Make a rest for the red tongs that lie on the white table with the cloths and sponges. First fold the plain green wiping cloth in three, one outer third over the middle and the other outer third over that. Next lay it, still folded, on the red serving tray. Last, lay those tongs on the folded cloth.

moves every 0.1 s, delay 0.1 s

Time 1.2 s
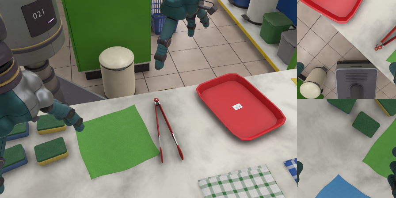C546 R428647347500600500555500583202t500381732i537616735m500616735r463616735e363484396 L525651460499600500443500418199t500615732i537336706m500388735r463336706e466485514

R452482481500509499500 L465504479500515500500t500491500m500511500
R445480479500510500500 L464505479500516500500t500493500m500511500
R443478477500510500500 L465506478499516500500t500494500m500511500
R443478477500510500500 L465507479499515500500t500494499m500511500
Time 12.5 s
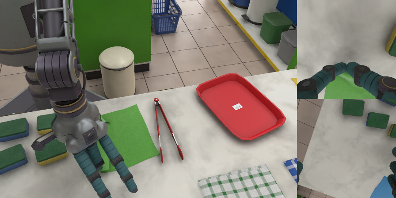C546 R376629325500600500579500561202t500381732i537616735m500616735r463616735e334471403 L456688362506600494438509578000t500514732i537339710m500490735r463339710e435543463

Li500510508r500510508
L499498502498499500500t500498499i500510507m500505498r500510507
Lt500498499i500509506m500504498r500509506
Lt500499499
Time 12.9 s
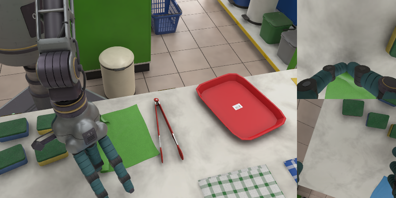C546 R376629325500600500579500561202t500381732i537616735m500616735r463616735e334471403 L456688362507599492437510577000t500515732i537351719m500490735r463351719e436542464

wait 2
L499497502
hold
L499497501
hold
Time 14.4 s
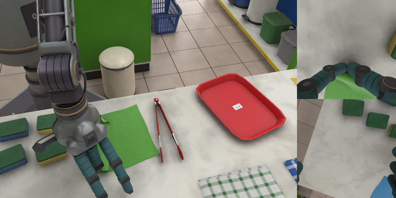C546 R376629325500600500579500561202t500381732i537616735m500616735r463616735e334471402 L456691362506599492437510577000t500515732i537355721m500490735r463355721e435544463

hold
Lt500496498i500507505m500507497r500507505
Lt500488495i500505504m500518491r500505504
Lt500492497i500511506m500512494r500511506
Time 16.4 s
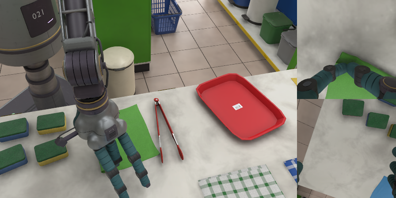C546 R376629325500600500579500561202t500381732i537616735m500616735r463616735e334471402 L469691367506599492437510577000t500514730i537360724m500493733r463359724e443544467

L508497504i500510505m500535480r500511505
L504498503m500536480r500508504
Li500505502
L499498501r500503501
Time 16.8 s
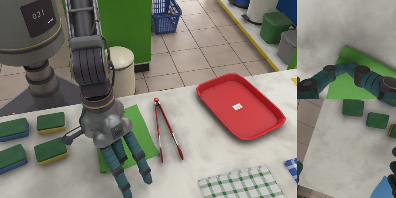C546 R376629325500600500579500561202t500381732i537616735m500616735r463616735e334471402 L472691368506599492437510577000t500514730i537373731m500492733r463373731e444544468

Li500502501r500502501
L499497501
L495494500501500501500
L491491499502500502500
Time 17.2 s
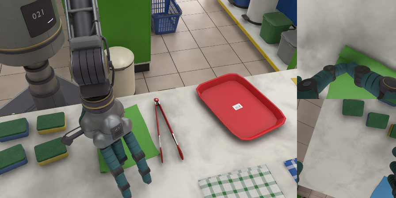C546 R376629325500600500579500561202t500381732i537616735m500616735r463616735e334471402 L472691368506599492437510577000t500514730i537376732m500492733r463376732e444544468

L486492497502500502500
L485497496502500501500
L488502497t500480491i500505502m500532483r500505502
L494505499t500485494i500512505m500524488r500512505
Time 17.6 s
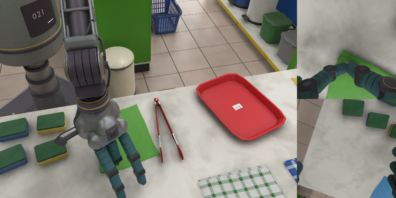C546 R376629325500600500579500561202t500381732i537616735m500616735r463616735e334471402 L468689366504600494437507577000t500514730i537376732m500492733r463376732e442546466

L501504502t500490496i500512504m500518492r500512505
L505502504t500482492i500503501m500529485r500503501
L508500505t500477489i500494498m500536480r500494498
L508499504i500491497r500492497
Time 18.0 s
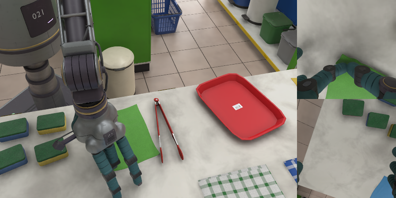C546 R376629325500600500579500561202t500381732i537616735m500616735r463616735e334471402 L468691366504600495437506577000t500514731i537386736m500492734r463386736e441549466

L508498504t500477489m500536480r500493497
L508498504i500496498
L508498505r500497499
L508498505i500498499r500498499
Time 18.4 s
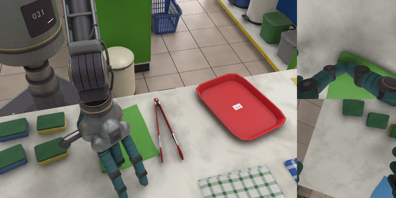C546 R376629325500600500579500561202t500381732i537616735m500616735r463616735e334471402 L471691367504600495437506577000t500513730i537378733m500492734r463378733e443549467

hold
hold
hold
hold
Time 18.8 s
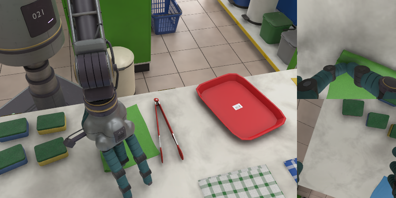C546 R376629325500600500579500561202t500381732i537616735m500616735r463616735e334471402 L473691368504600495437506577000t500513730i537377732m500492734r463376732e444549467

L504497503
L509497505
L512498506
L511498506
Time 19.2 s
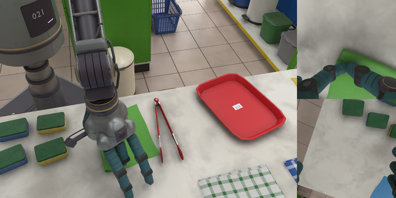C546 R376629325500600500579500561202t500381732i537616735m500616735r463616735e334471402 L475691368504600495437507577000t500513730i537377732m500492734r463376732e445549468

L510498506
L511498506
L511498506
L511498506
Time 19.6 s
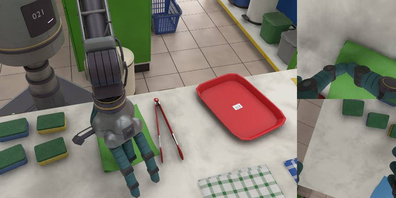C546 R376629325500600500579500561202t500381732i537616735m500616735r463616735e334471402 L479691370504600495437506578000t500513730i537377732m500492734r463376732e447550469

L510497505
L510497505t500480490i500504502m500532482r500505502
L509497505t500485493i500512505m500524487r500512505
L508498505t500491496m500516492r500512505
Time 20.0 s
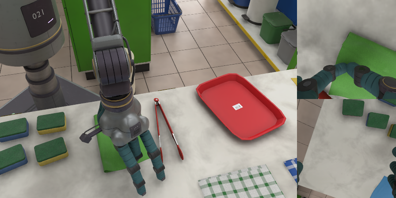C546 R376629325500600500579500561202t500381732i537616735m500616735r463616735e334471402 L483691371504600495437506578000t500513730i537377733m500492734r463377733e449551470

Lt500497498i500512504m500508496r500512504
Lt500502500i500506501m500500499r500506501
L499498502t500502500i500487495r500487495
Li500476490r500476490
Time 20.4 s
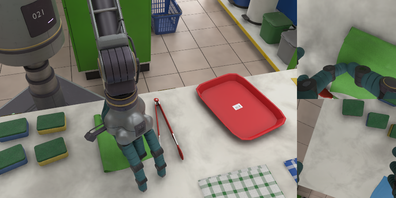C546 R376629325500600500579500561202t500381732i537616735m500616735r463616735e334471402 L486691372504600495437506577000t500515731i537392738m500491734r463392738e450551471

Li500474489m500501500r500474489
L496494501t500496498i500480490m500507497r500480490
L489488499t500504500i500467477m500497501r500467477
L482486496t500501501
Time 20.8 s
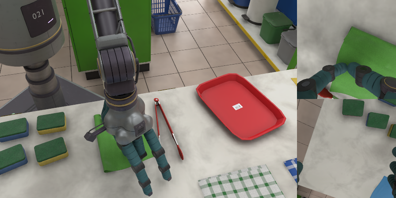C546 R376629325500600500579500561202t500381732i537616735m500616735r463616735e334471402 L485691372504600495437506577000t500516731i537363726m500491734r463363726e450550471

L476491494t500502501i500482486m500497502r500482486
L474497494m500500501
L473499493t500499500
L478499495t500498501m500502500
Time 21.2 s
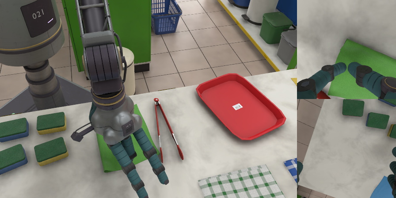C546 R376629325500600500579500561202t500381732i537616735m500616735r463616735e334471402 L477688369504600495437507577002t500518731i537336706m500488735r463336706e446546469

L482501497
L490503499t500497500
L495505501t500496500
L500505502t500492497i500504504m500514494r500504504
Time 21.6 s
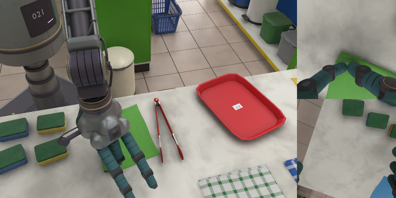C546 R376629325500600500579500561202t500381732i537616735m500616735r463616735e334471402 L470689367505600495437507577000t500516732i537336706m500489735r463336706e442546467

L504503503t500484492i500508507m500528486r500509508
L507501504t500476488i500510508m500539478r500510508
L508499505i500510508r500510508
L509498505i500510508r500510508
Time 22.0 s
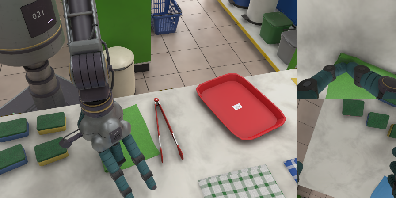C546 R376629325500600500579500561202t500381732i537616735m500616735r463616735e334471402 L471692368504600495437506578000t500513731i537345714m500492734r463345714e443549467

L509498505i500510507m500537479r500510507
L509498505i500511507r500511507
L508498505i500511507r500510506
L506498504i500511506r500511506
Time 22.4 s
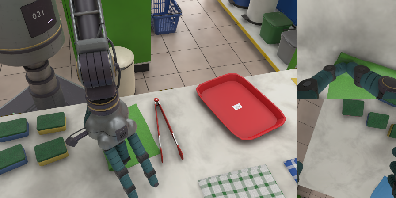C546 R376629325500600500579500561202t500381732i537616735m500616735r463616735e334471402 L475691369504600495437506577000t500513731i537358723m500492734r463358724e445549468

L503498503i500511506r500510506
Li500509505r500508504
Li500509504r500506503
hold
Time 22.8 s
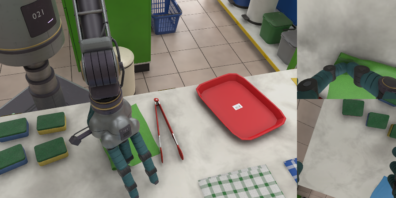C546 R376629325500600500579500561202t500381732i537616735m500616735r463616735e334471402 L476692370504600495437506577000t500513731i537369730m500492734r463369730e446549468

L499498501r500504501
L496498500
L493498499r500503501
L491498499
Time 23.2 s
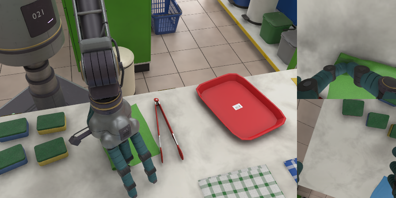C546 R376629325500600500579500561202t500381732i537616735m500616735r463616735e334471402 L476691369504600495437506577000t500513731i537376732m500492734r463375732e445549468

L491498499
L490498499
L491498498
L494498499
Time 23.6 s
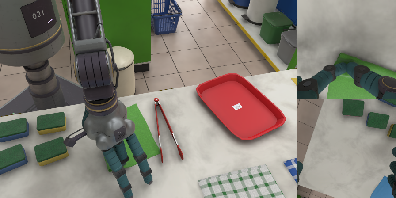C546 R376629325500600500579500561202t500381732i537616735m500616735r463616735e334471402 L473691368504600495437507577000t500513731i537376732m500492734r463376732e444548467

hold
hold
hold
hold
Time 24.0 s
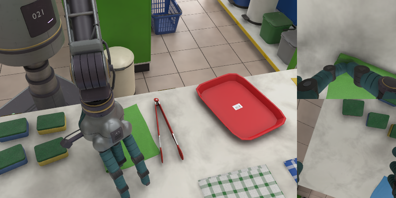C546 R376629325500600500579500561202t500381732i537616735m500616735r463616735e334471402 L471691367504600495437506577000t500513731i537376732m500492734r463376732e443549467

L502498503
L505498504
L508498505
L508497505
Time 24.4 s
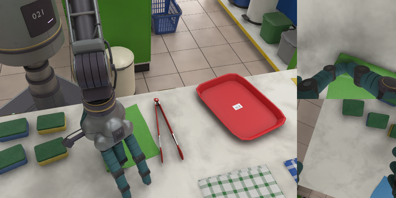C546 R376629325500600500579500561202t500381732i537616735m500616735r463616735e334471402 L473692368504600495437506577000t500513731i537376732m500492734r463376732e443549467

L507497504
L507498504
L507498504
L507498504
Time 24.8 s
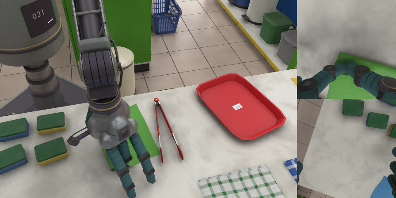C546 R376629325500600500579500561202t500381732i537616735m500616735r463616735e334471402 L476691369504600495437506577000t500513731i537376732m500492734r463376732e445549468

hold
hold
L500498502
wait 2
L496498501
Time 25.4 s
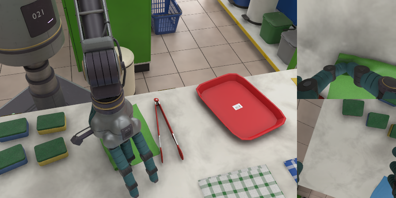C546 R376629325500600500579500561202t500381732i537616735m500616735r463616735e334471402 L477691370504600495437506577000t500513731i537376732m500492734r463376732e446549468

L493498500
L490498499
L491498499
L491498499
